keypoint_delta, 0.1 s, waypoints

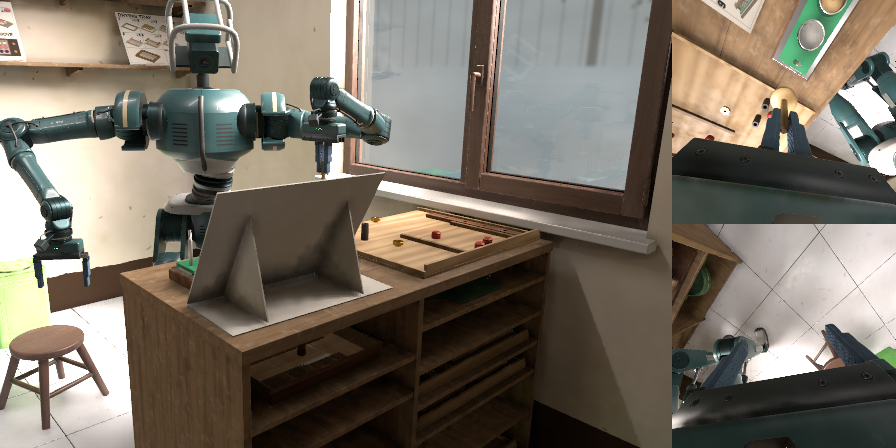R -749 560 1492, 0 100 0, -99 0 -14, 110. L -30 232 1522, 0 100 0, -86 0 50, 11. Base. Camera 1244, 0 25 97, 100 -2 0

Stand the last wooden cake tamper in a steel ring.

R500500500 L435494435505501502491501498 B500500500
